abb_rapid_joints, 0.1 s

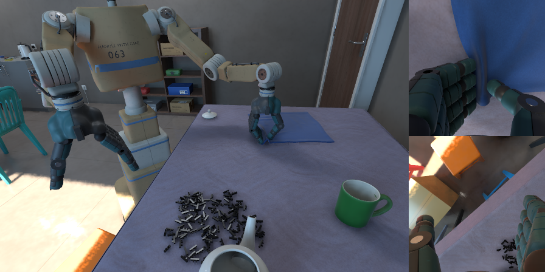R joints 52 18 68 20 -116 -81, 646 -262 154, 0 0 -100, 0 100 0, 156, tips 0 -96 181, 43 93 184, 14 93 184, -14 93 184, -43 93 184. L joints 42 27 57 26 -98 -132, 625 391 28, 0 -2 -100, 64 77 -1, 19, tips 0 33 180, 43 -12 183, 14 -12 183, -14 -12 183, -43 -12 183. Torso joints 485. Camera 1206 -224 490, -77 42 -49, 51 86 -7
T_ROB_R: MoveAbsJ [51.7,17.7,67.9,19.6,-116.5,-80.7], vmax, fine, tool0;
T_ROB_R: g_MoveTo 156.4;
T_ROB_R: Set_thumb [0.0,-95.8,180.6];
T_ROB_R: Set_index [42.7,92.9,183.7];
T_ROB_R: Set_middle [14.2,92.9,183.7];
T_ROB_R: Set_ring [-14.2,92.9,183.7];
T_ROB_R: Set_little [-42.7,92.9,183.7];
T_ROB_L: MoveAbsJ [42.0,27.0,56.7,25.9,-98.5,-132.3], vmax, fine, tool0;
T_ROB_L: g_MoveTo 19.0;
T_ROB_L: Set_thumb [0.0,32.7,179.6];
T_ROB_L: Set_index [42.7,-12.2,183.2];
T_ROB_L: Set_middle [14.2,-12.2,183.2];
T_ROB_L: Set_ring [-14.2,-12.2,183.2];
T_ROB_L: Set_little [-42.7,-12.2,183.2];
Set_torso [485.2];

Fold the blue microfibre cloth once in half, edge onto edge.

T_ROB_R: MoveAbsJ [51.8,17.7,67.8,19.6,-116.5,-80.7], vmax, fine, tool0;
T_ROB_L: MoveAbsJ [42.2,26.9,55.7,26.2,-98.2,-132.6], vmax, fine, tool0;
T_ROB_L: g_MoveTo 17.2;
T_ROB_L: Set_thumb [0.0,34.3,180.5];
T_ROB_L: Set_index [42.7,-8.2,183.2];
T_ROB_L: Set_middle [14.2,-8.2,183.2];
T_ROB_L: Set_ring [-14.2,-8.2,183.2];
T_ROB_L: Set_little [-42.7,-8.2,183.2];
